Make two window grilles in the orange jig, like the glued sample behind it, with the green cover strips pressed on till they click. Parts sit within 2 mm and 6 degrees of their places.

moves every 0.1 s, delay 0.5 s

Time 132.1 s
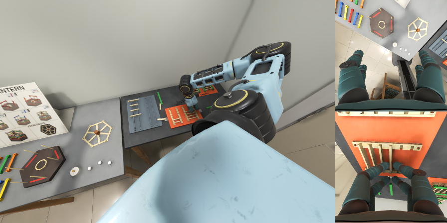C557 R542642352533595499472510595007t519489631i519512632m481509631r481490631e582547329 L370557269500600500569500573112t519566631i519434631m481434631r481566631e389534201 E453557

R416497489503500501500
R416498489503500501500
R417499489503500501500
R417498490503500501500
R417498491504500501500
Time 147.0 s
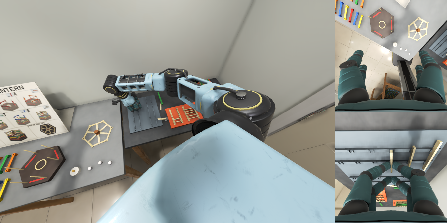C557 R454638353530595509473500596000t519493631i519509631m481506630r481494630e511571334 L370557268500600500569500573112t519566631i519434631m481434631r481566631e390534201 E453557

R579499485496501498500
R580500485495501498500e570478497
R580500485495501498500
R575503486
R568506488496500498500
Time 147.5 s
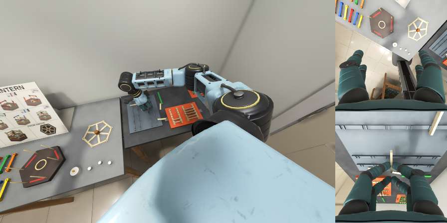C557 R474634349530595507472502596000t519493632i519509631m481506630r481494631e533570340 L370557268500600500569500573112t519566631i519434631m481434631r481566631e389534201 E453557

R553512491
R538517493
R522516496
R511513497
R504508498
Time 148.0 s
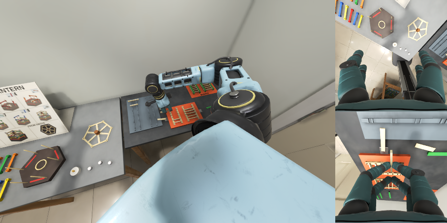C557 R504634344531595502472507596000t519493632i519509631m481506630r481494631e561562339 L370557269500600500569500573112t519566631i519434631m481434631r481566631e389534201 E453557

R501504499
hold
hold
hold
hold
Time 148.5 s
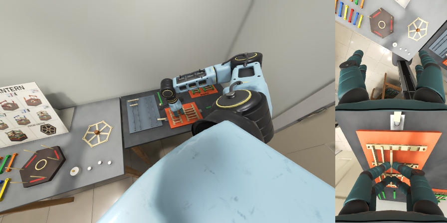C557 R519639342532595500472510596000t519493632i519509631m481506630r481494631e571557335 L370557269500600500569500573112t519566631i519434631m481434631r481566631e389534202 E453557

hold
R499499499
hold
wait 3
R500501499
R500503498500501500500
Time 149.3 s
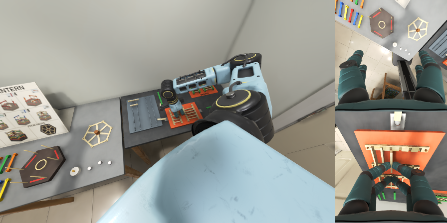C557 R519640342532595499472510596000t519493632i519509631m481506630r481494631e571558335 L370557269500600500569500573112t519566631i519434631m481434631r481566631e389534201 E453557

R501504498
R501505498
R501504498
R500503499
R500503499
hold
R500502499
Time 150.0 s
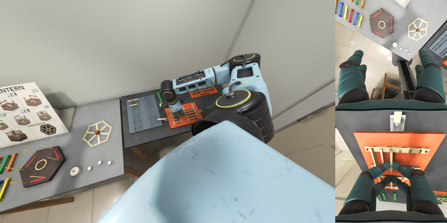C557 R519641341532595499473510596000t519493632i519509631m481506630r481494631e570558335 L370557269500600500569500573112t519566631i519434631m481434631r481566631e389534201 E453557

hold
hold
hold
hold
R500500498500500498500
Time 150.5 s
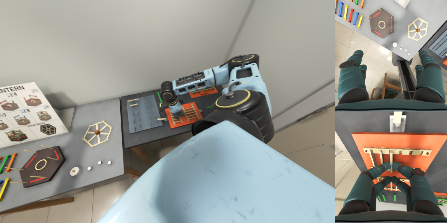C557 R519643341532595499473510596000t519493632i519509631m481506630r481494631e570559335 L370557269500600500569500573112t519566631i519434631m481434631r481566631e389534201 E453557

R500500498501499497500
hold
hold
R500500498500500499500
hold
hold
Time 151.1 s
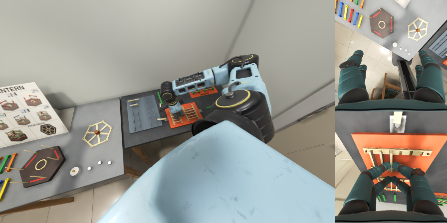C557 R519643341533594499473510596000t519493632i519509631m481506630r481494631e570559336 L370557269500600500569500573112t519566631i519434631m481434631r481566631e389534202 E453557

hold
hold
Rt500503499i500496498m500497499r500503499
Rt500499500i500501500m500501500r500499500
Rt500498500i500503500m500502500r500497500
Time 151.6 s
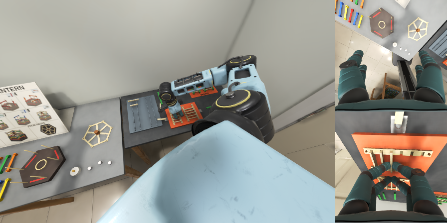C557 R518643341535594500473510596000t519493632i519509631m481506630r481494631e569560336 L370557269500600500569500573112t519566631i519434631m481434631r481566631e389534202 E453557

Rt500496500i500504500m500503500r500497500
Rm500502500
hold
Rr500499500
Ri500503501
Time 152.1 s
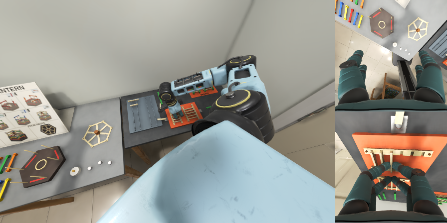C557 R518643341535594500473510596001t519492632i519509631m481507631r481493631e569560336 L370557269500600500569500573112t519566631i519434631m481434631r481566631e389534202 E453557

R501494499t500497501i500503501
R500485499i500503501
R490475502t500496501i500501501
R474469507501500501500i500499500
R455472513502500501500t500500499m500501500r500499500
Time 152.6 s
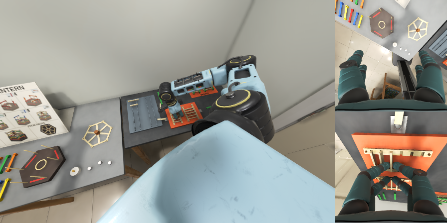C557 R518643341535594500473510596004t518490631i519511631m481510631r481490631e569560336 L370557269500600500569500573112t519566631i519434631m481434631r481566631e389534201 E453557

R438481518503500501500t500502499i500498499
R427491522503500502500e438524513
R422497524504500502500e430522510
R420499525504500502500i500499500e425517506
R420499525504499502500e423513500
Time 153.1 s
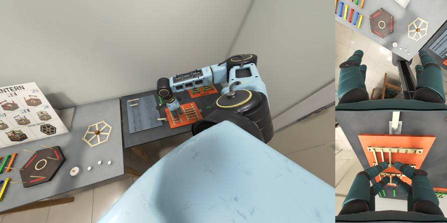C557 R514636342535594500473510596010t518487632i519513632m481510631r481490631e568559337 L370557269500600500569500573112t519566631i519434631m481434631r481566631e389534202 E453557

R420499525504499503500e420507495
R420499525504499503500
R424501523504499503500
R430504521504499503500
R446510515504499502500
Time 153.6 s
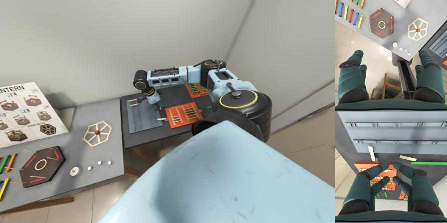C557 R486633351533594503473506596006t518489631i519511631m481511631r481489631e546567341 L370557269500600500569500573112t519566631i519434631m481434631r481566631e389534201 E453557

R464516509
R481515505
R492511502
hold
hold
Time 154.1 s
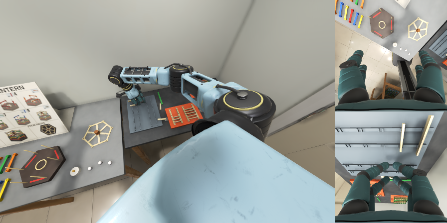C557 R457634361531595506473503596006t518489631i519511631m481511631r481489631e515569336 L370557268500600500569500573112t519566631i519434631m481434631r481566631e390534201 E453557

R502500500501500501500
hold
hold
hold
hold
